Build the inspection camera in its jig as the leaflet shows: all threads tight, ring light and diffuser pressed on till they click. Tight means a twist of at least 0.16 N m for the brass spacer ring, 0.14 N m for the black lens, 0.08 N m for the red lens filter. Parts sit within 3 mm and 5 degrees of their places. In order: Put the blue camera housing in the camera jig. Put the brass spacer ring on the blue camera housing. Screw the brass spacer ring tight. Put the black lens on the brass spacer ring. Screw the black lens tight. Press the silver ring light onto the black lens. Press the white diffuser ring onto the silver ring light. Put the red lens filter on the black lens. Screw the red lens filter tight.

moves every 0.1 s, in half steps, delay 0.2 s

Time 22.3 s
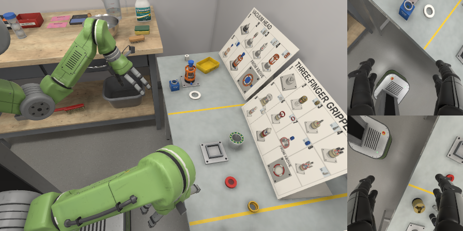C549 R496639293503599514583490555126t518426647i518574647m482574647r482426647e422602272 L458639410535594502570475433126t518574647i518426647m482426647r482574647e383618366

R498498499 L498498499
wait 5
B501500501
R498500499 B505503510
B511509524
B519515541
B526520554
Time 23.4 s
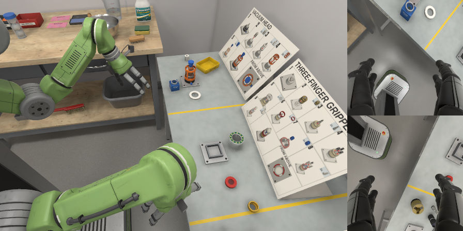C549 R497639295502599515582490556126t518426647i518574647m482574647r482426647e423603272 L456639412535593503571475434126t518574647i518426647m482426647r482574647e384618366

B530524564
B533526570
B533527572
B532526570
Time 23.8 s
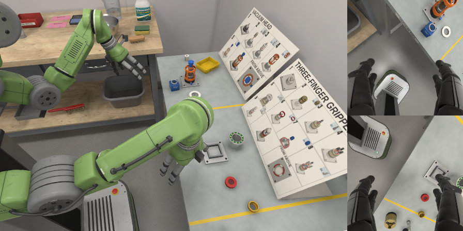C549 R508640327500599515572490569126t518426647i518574647m482574647r482426647e437603290 L449639435534594509581476447126t518574647i518426647m482426647r482574647e384618377

B528523563
B524519553
B518514539
B511508522
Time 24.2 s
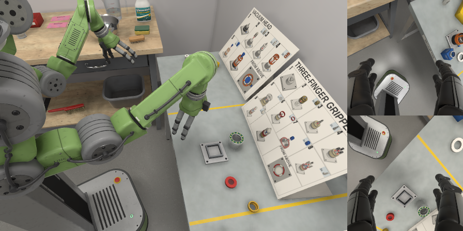C549 R513640370497599514555490583126t518426647i518574647m482574647r482426647e453602322 L433639464532594515590475465126t518574647i518426647m482426647r482574647e381618394

hold
hold
hold
hold
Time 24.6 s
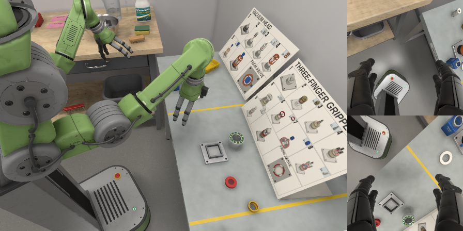C549 R513640378496599514552490585126t518426647i518574647m482574647r482426647e455602328 L429639469531594517592475469126t518574647i518426647m482426647r482574647e380618397

hold
hold
hold
hold
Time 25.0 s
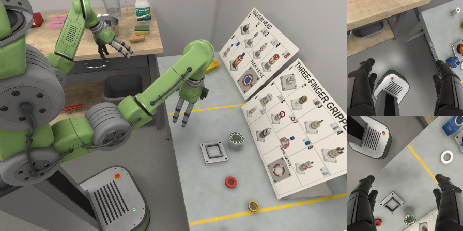C549 R513640378496599514552490585126t518426647i518574647m482574647r482426647e456603328 L429639468531594517592475469126t518574647i518426647m482426647r482574647e381618397

hold
hold
R496500507503496492500t500502500i500498500m500498500r500502500 L501498503
R490502522507492486500t500508500i500492500m500492500r500508500 L507500511
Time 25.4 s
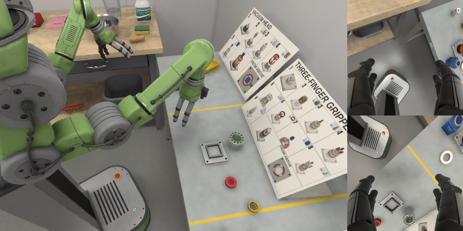C549 R513639378496599514552490585126t518426647i518574647m482574647r482426647e455603328 L429639468531594517592475469126t518574647i518426647m482426647r482574647e381618397

R480506546514484473500t500512500i500488500m500488500r500512500 L512500519
R474508565517476462500t500511500i500489500m500489500r500511500 L517500525
R466510581521468458500t500509500i500489500m500489500r500511500 L519498530
R462510593521464458500t500506500i500491500m500491500r500509500 L521498531
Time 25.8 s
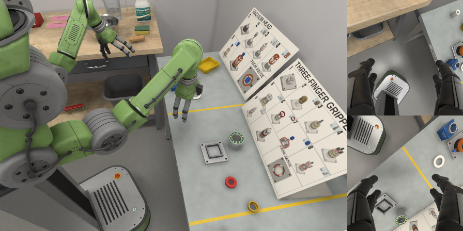C549 R511641387512597523539474588109t518437647i518562647m482562647r482438647e449611326 L432639472531594517592475469126t518574647i518426647m482426647r482574647e383618401

R463512597516462465500t500505500i500496500m500496500r500504500 L521498531
R464512600510460476500t500505500i500496500m500496500r500504500 L520498528
R467512603503458484500t500499500i500493500m500493500r500507500e510502533 L516498522
R468510601500458487500t500511501i500474499m500474499r500526499e517494544 L508498513
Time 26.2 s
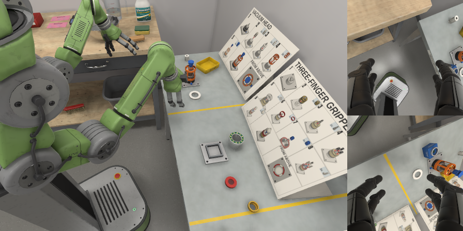C549 R504643404526589537511460591095t518444647i518555647m482555647r482445647e444617325 L436639478531594517592475469126t518574647i518426647m482426647r482574647e385618406

R467510596501460485500t500501500i500500499m500500499r500500499e510494544 L503498503
R468510588504466482500t500501499
R475506567505474485500i500513500m500513500r500487500
R484502541506482489500
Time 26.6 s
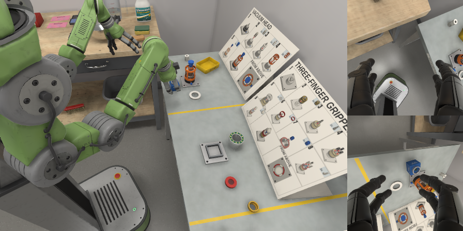C549 R498646426524587544480460590077t518450648i518543647m482543647r482457647e446617334 L438639480531594517592475469126t518574647i518426647m482426647r482574647e387617410

R492502516i500502500m500502500r500498500 L499498497
hold
hold
R501498498
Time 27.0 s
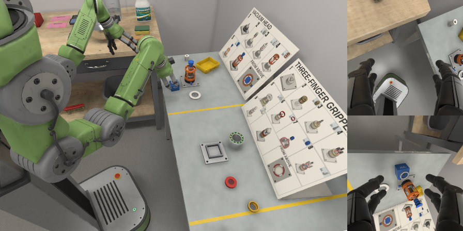C549 R494646434525584549468460586090t518447646i518553647m482553647r482447647e446618338 L438639480531594517592475469126t518574647i518426647m482426647r482574647e387617410

hold
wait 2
R499498496 L498498495
hold
L499496497
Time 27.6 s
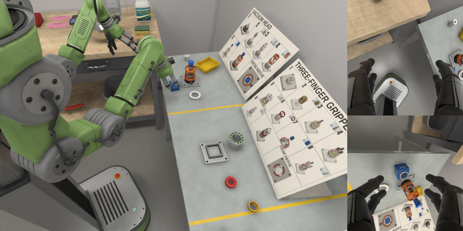C549 R495646434524584549468459586090t518447646i518553647m482553647r482447647e446618338 L438639480531594517592475469126t518574647i518426647m482426647r482574647e387617410

R499498497
hold
hold
hold
hold
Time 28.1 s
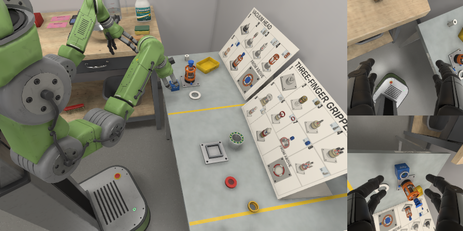C549 R495646434524584549468459586090t518447646i518553647m482553647r482447647e446618338 L438639480531594517592475469126t518574647i518426647m482426647r482574647e387617410

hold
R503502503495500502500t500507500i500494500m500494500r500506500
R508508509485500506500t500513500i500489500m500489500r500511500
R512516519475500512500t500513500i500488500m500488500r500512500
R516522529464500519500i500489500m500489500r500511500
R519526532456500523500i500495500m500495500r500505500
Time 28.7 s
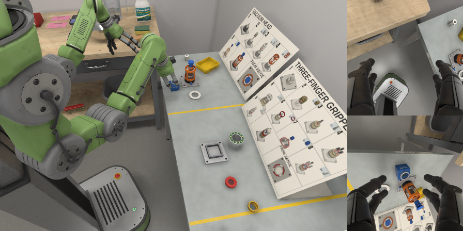C549 R496648435522588543469465588075t518455646i518546647m482546647r482454647e448616341 L438639480531594517592475469126t518574647i518426647m482426647r482574647e387617410

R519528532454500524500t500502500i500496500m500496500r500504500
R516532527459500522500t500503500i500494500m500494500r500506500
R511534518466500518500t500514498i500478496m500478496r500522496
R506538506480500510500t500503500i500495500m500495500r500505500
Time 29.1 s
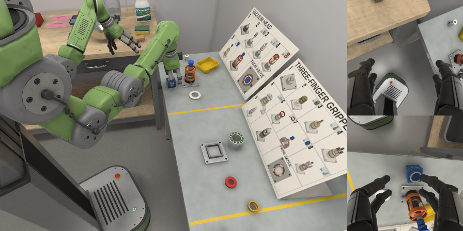C549 R499655441506599513473489596062t518461646i518539647m482539647r482461647e459602362 L438639480531594517592475469126t518574647i518426647m482426647r482574647e387617409

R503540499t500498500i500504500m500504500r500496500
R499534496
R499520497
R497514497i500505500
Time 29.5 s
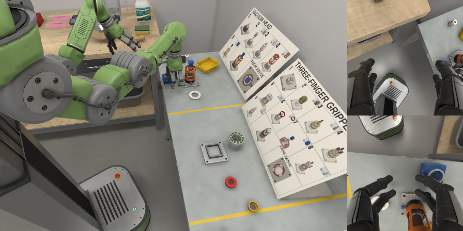C549 R500663443500600499474501596050t518465646i518531646m482532646r482468646e465593374 L438639480531594517592475469126t518574647i518426647m482426647r482574647e387617409

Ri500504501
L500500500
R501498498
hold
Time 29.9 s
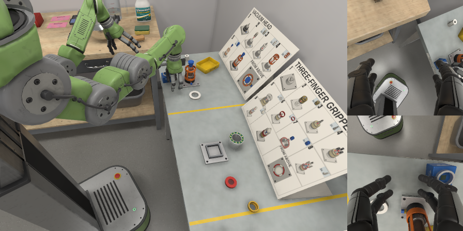C549 R500665443500600500474500596058t518463646i518537647m482537646r482463646e465595374 L438639480531594517592475469126t518574647i518426647m482426647r482574647e387617409

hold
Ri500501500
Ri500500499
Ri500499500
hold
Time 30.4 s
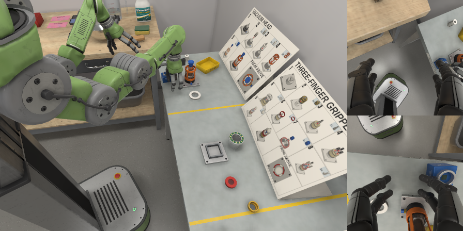C549 R500665443500600500474500596059t518463646i518537646m482537646r482463646e465595374 L438639480531594517592475469126t518574647i518426647m482426647r482574647e387617409

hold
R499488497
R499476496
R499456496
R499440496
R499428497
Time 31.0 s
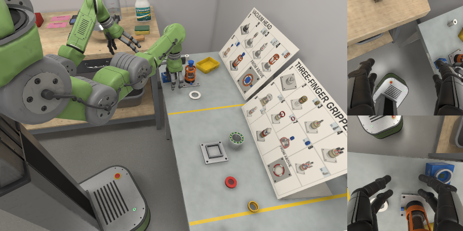C549 R500663443500600500474500596058t518463646i518537647m482537646r482463646e465594374 L438639480531594517592475469126t518574647i518426647m482426647r482574647e387617409

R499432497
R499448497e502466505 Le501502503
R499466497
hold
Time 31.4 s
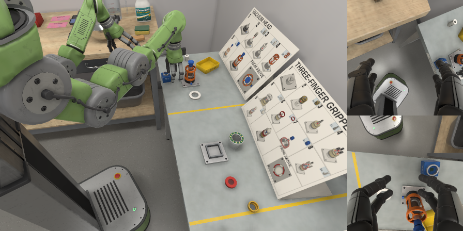C549 R500650443501600501474499596058t518463646i518537647m482537646r482463646e465590373 L438639480531594517592475469126t518574647i518426647m482426647r482574647e387617409

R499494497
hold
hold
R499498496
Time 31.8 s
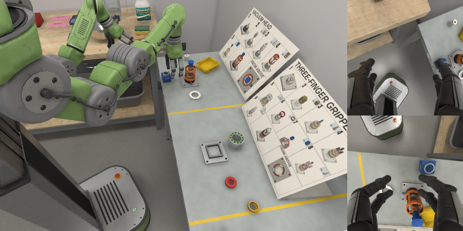C549 R500646443500600500474500596058t518463646i518537647m482537646r482463646e465586374 L438639480531594517592475469126t518574647i518426647m482426647r482574647e387618409

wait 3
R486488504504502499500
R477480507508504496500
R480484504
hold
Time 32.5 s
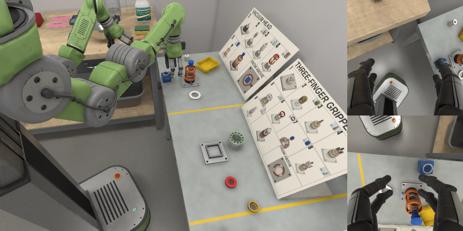C549 R498644444501600502475498597058t518463646i518537647m482537646r482463646e464586373 L438639480531594517592475469126t518574647i518426647m482426647r482574647e387618409

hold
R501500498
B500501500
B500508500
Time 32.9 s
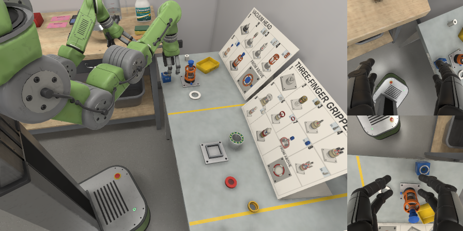C549 R497643444502600503475497597058t518463646i518537647m482537646r482463646e462587373 L438639480531594517592475469126t518574647i518426647m482426647r482574647e387618409

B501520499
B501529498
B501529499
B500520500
